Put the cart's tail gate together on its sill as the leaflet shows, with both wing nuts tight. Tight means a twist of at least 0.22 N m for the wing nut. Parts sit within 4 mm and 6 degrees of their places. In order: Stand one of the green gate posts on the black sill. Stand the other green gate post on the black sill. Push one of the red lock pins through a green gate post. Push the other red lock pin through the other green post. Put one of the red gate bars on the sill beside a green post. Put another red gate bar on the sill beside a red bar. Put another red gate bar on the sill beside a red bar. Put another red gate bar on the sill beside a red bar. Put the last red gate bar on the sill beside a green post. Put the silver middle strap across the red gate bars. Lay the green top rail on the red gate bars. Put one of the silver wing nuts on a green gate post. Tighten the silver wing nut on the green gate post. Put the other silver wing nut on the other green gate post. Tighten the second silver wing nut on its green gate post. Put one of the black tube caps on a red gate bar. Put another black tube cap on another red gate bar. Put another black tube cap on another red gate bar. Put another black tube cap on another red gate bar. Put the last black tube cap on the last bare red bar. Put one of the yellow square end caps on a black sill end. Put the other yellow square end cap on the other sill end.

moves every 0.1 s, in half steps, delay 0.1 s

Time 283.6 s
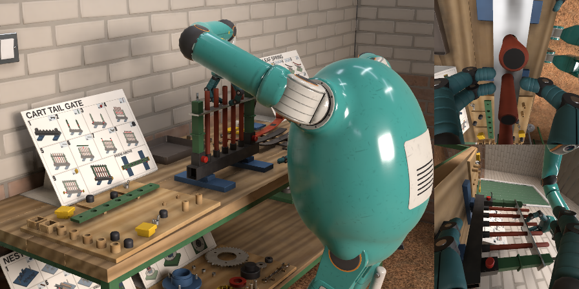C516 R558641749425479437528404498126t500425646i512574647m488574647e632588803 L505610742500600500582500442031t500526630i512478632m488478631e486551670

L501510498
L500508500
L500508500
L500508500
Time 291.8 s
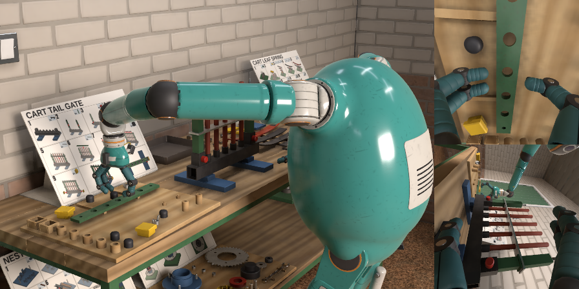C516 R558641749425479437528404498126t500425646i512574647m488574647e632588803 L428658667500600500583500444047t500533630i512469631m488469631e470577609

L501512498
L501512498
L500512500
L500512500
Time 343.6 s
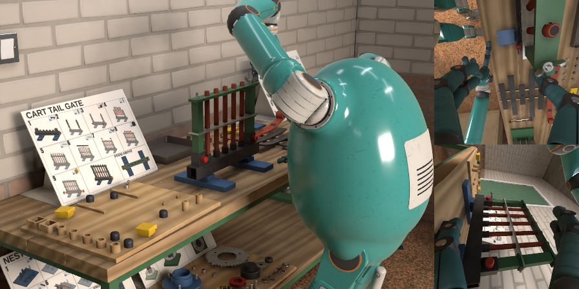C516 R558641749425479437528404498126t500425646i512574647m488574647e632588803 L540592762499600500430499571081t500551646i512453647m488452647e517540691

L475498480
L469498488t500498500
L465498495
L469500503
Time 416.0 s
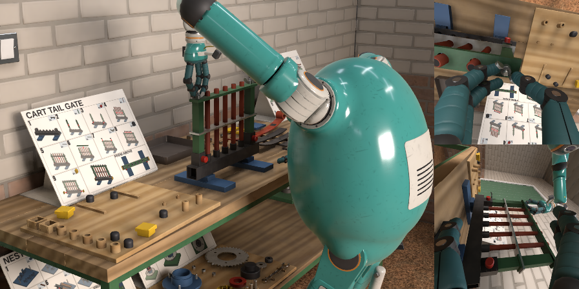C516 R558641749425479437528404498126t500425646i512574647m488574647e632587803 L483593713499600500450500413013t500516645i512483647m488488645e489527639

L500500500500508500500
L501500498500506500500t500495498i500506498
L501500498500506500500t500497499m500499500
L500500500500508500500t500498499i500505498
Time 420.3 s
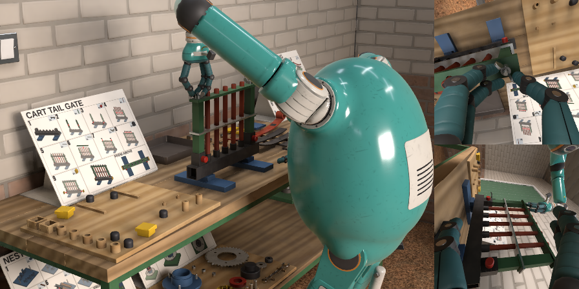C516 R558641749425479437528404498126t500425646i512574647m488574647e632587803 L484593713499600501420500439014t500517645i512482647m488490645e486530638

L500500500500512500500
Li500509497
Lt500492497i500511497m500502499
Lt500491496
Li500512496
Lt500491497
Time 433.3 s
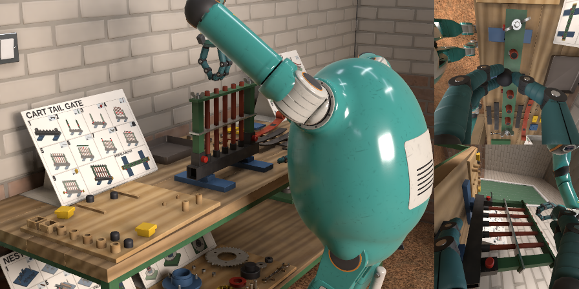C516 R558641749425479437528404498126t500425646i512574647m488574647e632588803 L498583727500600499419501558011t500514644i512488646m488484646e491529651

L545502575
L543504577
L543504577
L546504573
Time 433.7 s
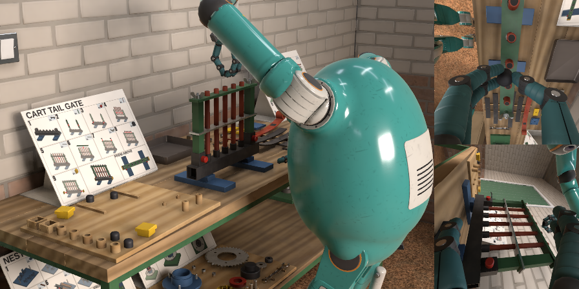C516 R558641749425479437528404498126t500425646i512574647m488574647e632588803 L508583744500600499419501558011t500514644i512488646m488484646e499531668

L541504564
L533506555
L524508540
L517512530
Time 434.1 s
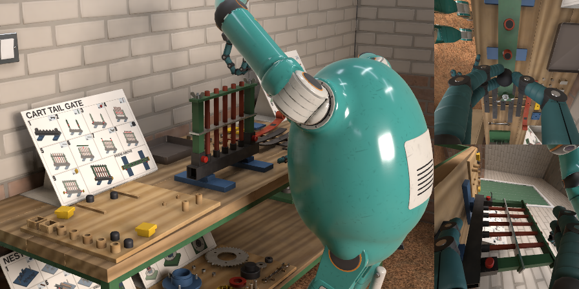C516 R558641749425479437528404498126t500425646i512574647m488574647e632588803 L516584757500600499419501558010t500514644i512488646m488484646e509535683

L512510520
L510510513
L508506509
L503504505
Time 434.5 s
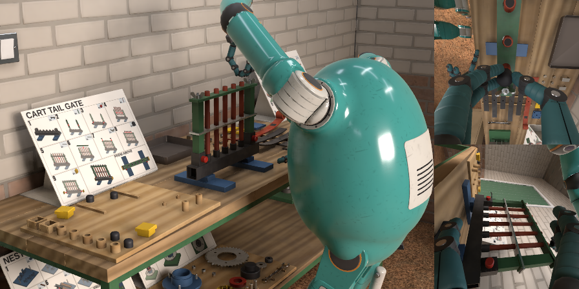C516 R558641749425479437528404498126t500425646i512574647m488574647e632588803 L519586761500600499419501558010t500514644i512488646m488484646e514538688

L502502504
hold
L500500500
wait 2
L500502500
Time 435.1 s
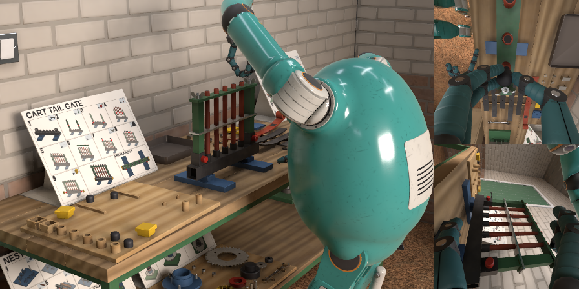C516 R558641749425479437528404498126t500425646i512574647m488574647e632588803 L519587762500600499419500558010t500514644i512488646m488484646e514539688

L500504500501500498500
L499506502501500496500
L497506500
L498508499500500497500
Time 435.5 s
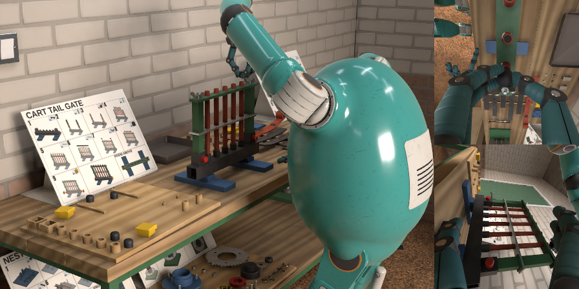C516 R558641749425479437528404498126t500425646i512574647m488574647e632588803 L519588762502600500419502558010t500514644i512488645m488484646e513539688

L498508499501500496500
L498508499501500496500
L498506499501500496500
L498504499
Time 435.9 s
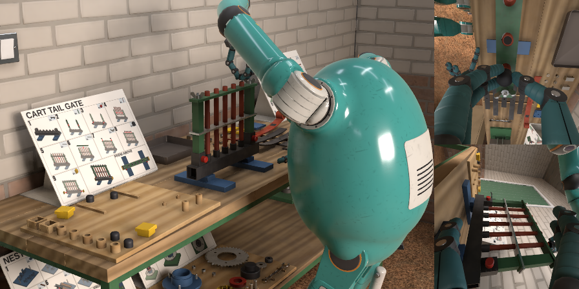C516 R558641749425479437528404498126t500425646i512574647m488574647e632588803 L519589762505600500419504558010t500514644i512488645m488484646e512540688

L498504499501500498500
hold
hold
hold
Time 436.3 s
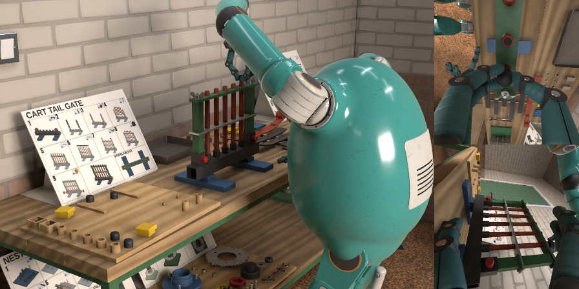C516 R558641749425479437528404498126t500425646i512574647m488574647e632588803 L519590762506600501419504558010t500514644i512488645m488484646e510540687

L499500502
L499502502
hold
L500504500i500512495
L500504500
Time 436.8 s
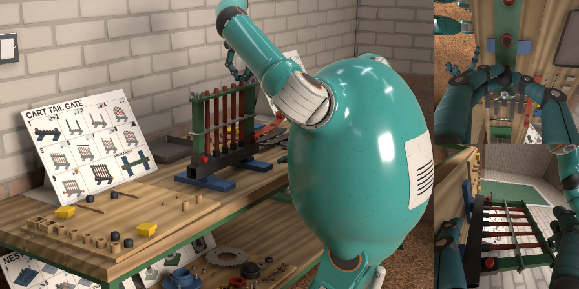C516 R558641749425479437528404498126t500425646i512574647m488574647e632588803 L519590762506600501419504558010t500514644i512488645m488484646e510540687

L498504499
hold
L499504502
hold
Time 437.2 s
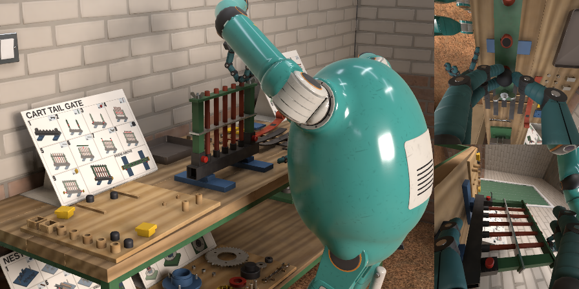C516 R558641749425479437528404498126t500425646i512574647m488574647e632588803 L519591762506600501419504558010t500514644i512488646m488484646e510541687

L500504500
L500502500
L500502500
L502504501
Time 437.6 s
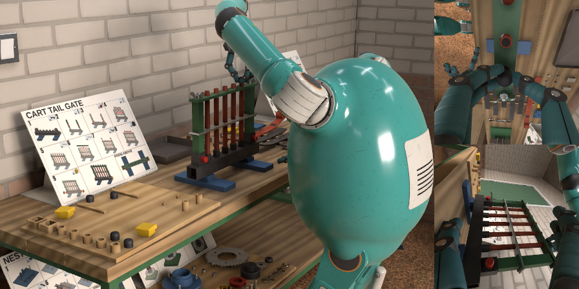C516 R558641749425479437528404498126t500425646i512574647m488574647e632588803 L519592762506600501419504558010t500514644i512488646m488484646e510541687

hold
L500502500
L500502500
hold
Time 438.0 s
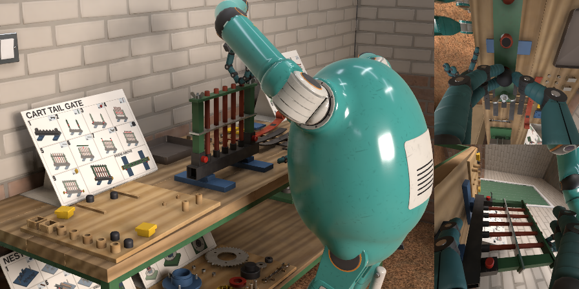C516 R558641749425479437528404498126t500425646i512574647m488574647e632588803 L519592762506600501419504558010t500514644i512488646m488484646e510541687

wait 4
L500502500
hold
L500502500
L501502498
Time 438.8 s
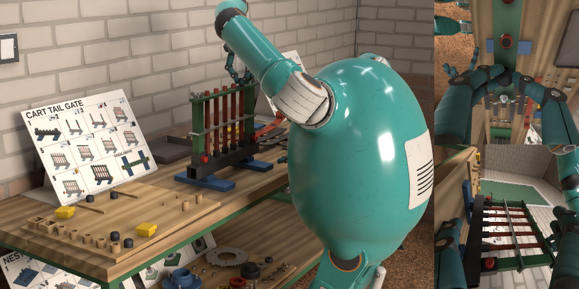C516 R558641749425479437528404498126t500425646i512574647m488574647e632588803 L519593762506600501419504558010t500514644i512488646m488484646e509541687

L501504498
hold
L500502500
L502504501
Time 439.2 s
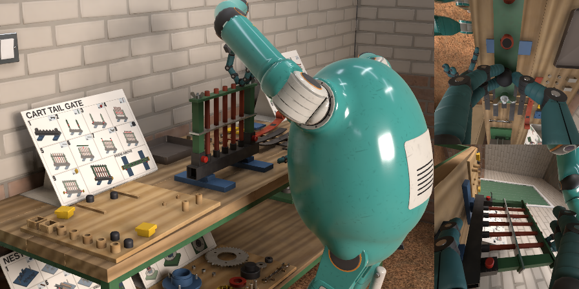C516 R558641749425479437528404498126t500425646i512574647m488574647e632588803 L519593762506600501419504558010t500514644i512488645m488484646e509541687

hold
L500504503
L500506503
L502506501
hold
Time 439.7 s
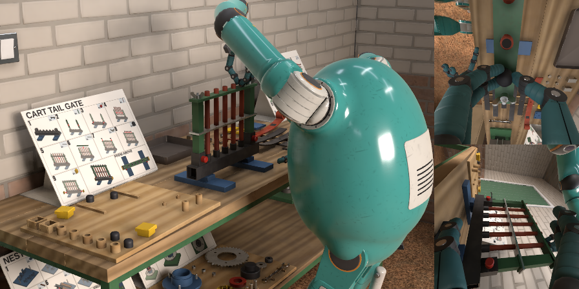C516 R558641749425479437528404498126t500425646i512574647m488574647e632588803 L519594762506600501419504558010t500514644i512489645m488484645e509541687

L502506501
L502508501e506498499
hold
L502510501
L500510503
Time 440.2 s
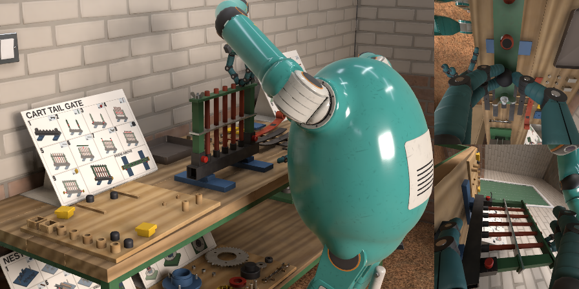C516 R558641749425479437528404498126t500425646i512574647m488574647e632587803 L519594762505600501419504558010t500514644i512489645m488484645e510541687

L500510503
L500512503i500511496m500518492
hold
L502514504
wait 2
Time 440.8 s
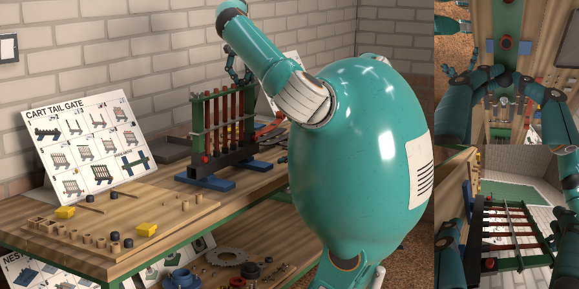C516 R558641749425479437528404498126t500425646i512574647m488574647e632588803 L519594762506600501419504558010t500514644i512489645m488485645e510541687

L503508503
L502504501t500487495i500508498m500513495
Lt500496498i500503499m500505498
L503504503t500501500i500499500m500499500
Lt500502500i500498500m500498500
Lt500503500i500497500m500497500
Lt500504500i500496500m500496500
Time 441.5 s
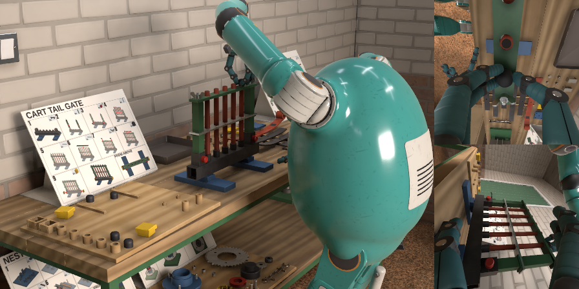C516 R558641749425479437528404498126t500425646i512574647m488574647e632587803 L519594762506600501419504558014t500516645i512487645m488482645e510541687

Lt500508501i500489501m500492501
Li500488501
Li500488501m500497501
Li500491501
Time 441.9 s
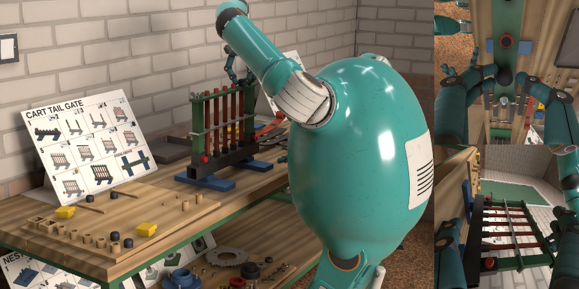C516 R558641749425479437528404498126t500425646i512574647m488574647e632587803 L519594762506600501419504558030t500523645i512477646m488476646e510541687

L497500500t500505500m500497500
L497492500i500499500
L498486499
L500488500
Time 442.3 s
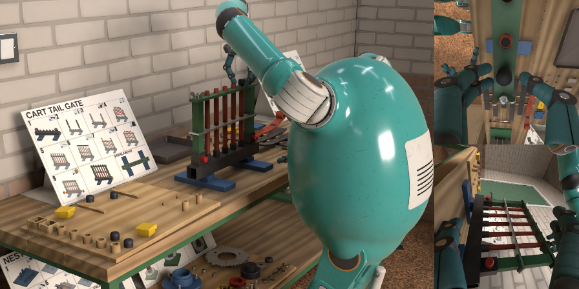C516 R558641749425479437528404498126t500425646i512574647m488574647e632587803 L519593762506600501419504558038t500528645i512471647m488473646e510541687

hold
hold
hold
L500496500
L498490499
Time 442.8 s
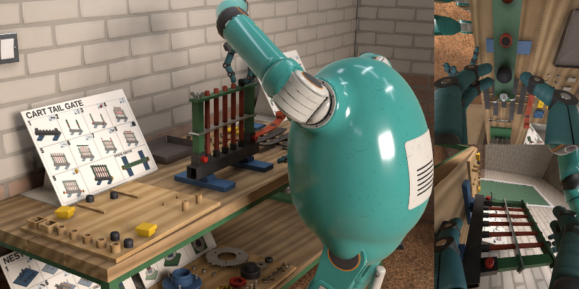C516 R558641749425479437528404498126t500425646i512574647m488574647e632587803 L519592762506600501419504558040t500529645i512472646m488472646e511541687

L500482500
L500474500
L497472495
L490472487
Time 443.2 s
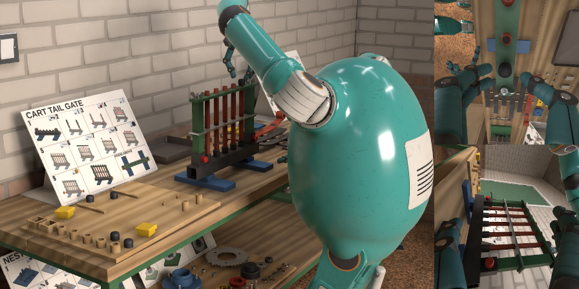C516 R558641749425479437528404498126t500425646i512574647m488574647e632587803 L519587762506600501419504558040t500529645i512472646m488472646e512540687

L481480466
L470490445499500502500
L459500430
L455504422
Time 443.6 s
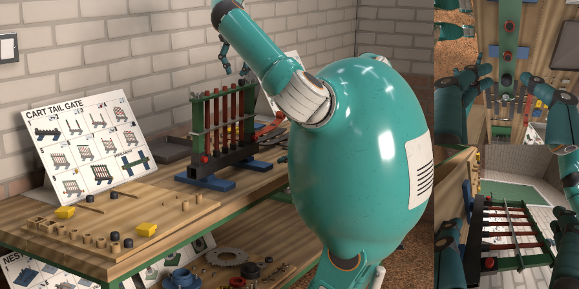C516 R558641749425479437528404498126t500425646i512574647m488574647e632587803 L514584753505600501419503558040t500529645i512472646m488472646e507535681

L453504418499500502500
L452500420
L452498420499500502500
L450498416499500502500e464488417
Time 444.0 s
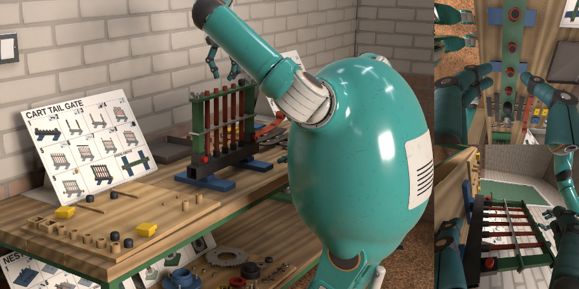C516 R558641749425479437528404498126t500425646i512574647m488574647e632587803 L503584736504600501419503558040t500529645i512472646m488472646e495532663

L449498417
L449498420499500502500
L452494420
L454500421497500503500
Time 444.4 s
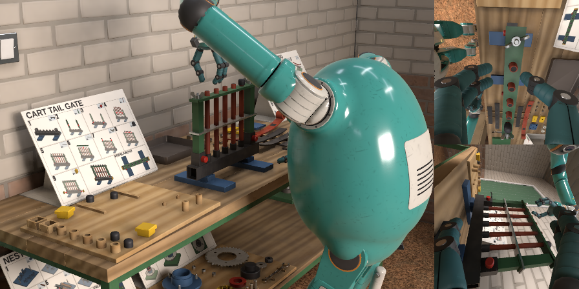C516 R558641749425479437528404498126t500425646i512574647m488574647e632588803 L492584718502600501419501558040t500529645i512472646m488472646e487530645

L454502421
L452502422e492508424
L452504422499500502500
L455508422
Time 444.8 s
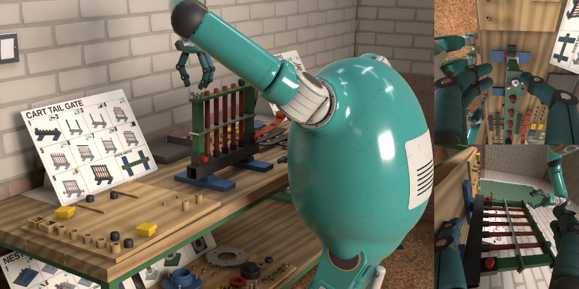C516 R557641749425479437529404498126t500425646i512574647m488574647e632587803 L482584700501600501419500558040t500529645i512472646m488472646e484532628

L457530423
L460534429
L461542424
L466544428
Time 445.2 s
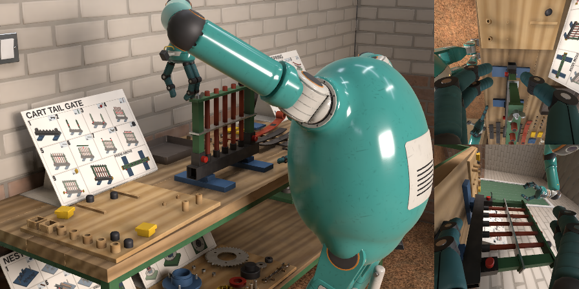C516 R558641749425479438528404498126t500425646i512574647m488574647e632587802 L473590683501600500419501558040t500529645i512472646m488472646e483537612

L480528455
L493510484
hold
hold
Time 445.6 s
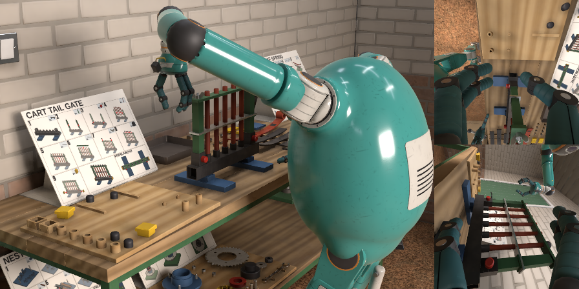C516 R558641749425479437528404498126t500425646i512574647m488574647e632587802 L469595675501600500419500558040t500529645i512472646m488472646e483542602

L486518473
L470538442
L461548427
L461548424
